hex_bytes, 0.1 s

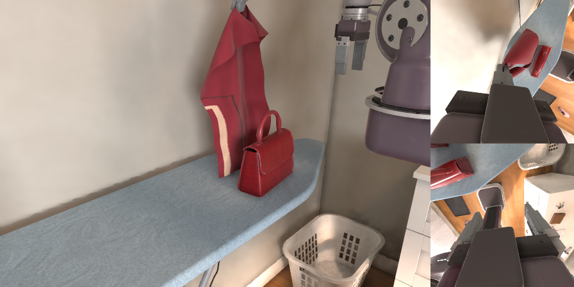R 368 132 939, 0 100 0, 71 0 71, 94. L 59 -27 916, -20 89 41, 75 41 -52, 2. Camera 1311, 0 35 94, 100 1 0

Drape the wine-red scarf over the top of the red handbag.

800800800800800800000800800800800800800FDE
